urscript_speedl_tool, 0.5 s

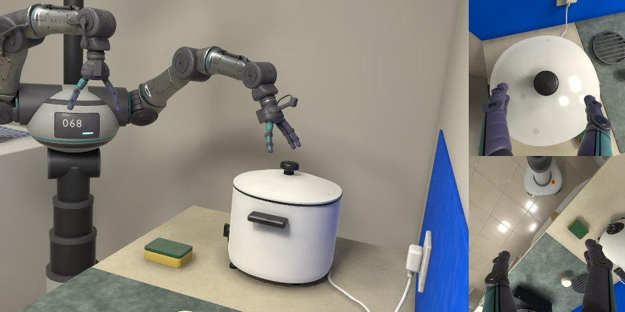R -289 144 1000, 0 100 0, 92 0 39, 83, tips 0 -50 96, 8 49 97, -8 49 97. L 126 203 1019, 38 87 -31, -65 1 -76, 83, tips 0 50 96, 8 -50 97, -8 -49 97. Camera 481, 2 22 97, 100 -8 0

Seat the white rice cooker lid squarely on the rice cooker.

speedl(in_tool([0.000, 0.000, 0.000, 0.00, 0.00, 0.00]), a=5) # right
rq_move(0) # right
set_thumb([0.000, 0.000, 0.000]) # right
set_index([0.000, 0.000, 0.000]) # right
set_middle([0.000, 0.000, 0.000]) # right
speedl(in_tool([-0.033, 0.009, -0.112, 0.00, 0.00, 0.00]), a=5) # left
rq_move(0) # left
set_thumb([0.000, 0.000, 0.000]) # left
set_index([0.000, 0.000, 0.000]) # left
set_middle([0.000, 0.000, 0.000]) # left
